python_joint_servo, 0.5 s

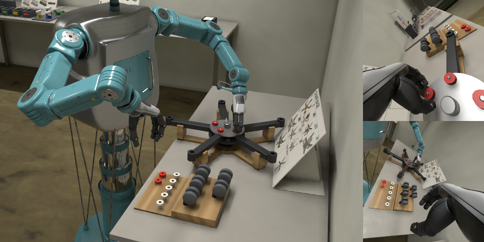R joints 61 57 -31 85 99 -96 -51, 473 -345 369, 0 0 -100, 26 97 0, 46, tips 15 16 125, 23 77 125, 6 77 126. L joints 47 68 -72 100 89 -33 -32, 426 304 119, 0 -1 -100, -63 78 -1, 40, tips 15 -19 125, 24 -74 125, 6 -74 125. Torso joints 389. Base. Camera 1126 -1109 941, -51 73 -46, 81 58 2
right.servo_j([1.064, 0.987, -0.544, 1.486, 1.735, -1.676, -0.899])
right.gripper.move(0.046)
right.move_thumb(0.015, 0.016, 0.125)
right.move_index(0.023, 0.077, 0.125)
right.move_middle(0.006, 0.077, 0.126)
left.servo_j([0.827, 1.193, -1.265, 1.737, 1.558, -0.576, -0.561])
left.gripper.move(0.040)
left.move_thumb(0.015, -0.019, 0.125)
left.move_index(0.024, -0.074, 0.125)
left.move_middle(0.006, -0.074, 0.125)
torso.move(0.389)
base.move(0.000, 0.000, 0.000)

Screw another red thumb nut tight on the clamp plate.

left.servo_j([0.814, 1.169, -1.271, 1.708, 1.546, -0.566, -0.569])
left.gripper.move(0.036)
left.move_thumb(0.015, -0.021, 0.125)
left.move_index(0.024, -0.073, 0.125)
left.move_middle(0.007, -0.072, 0.125)
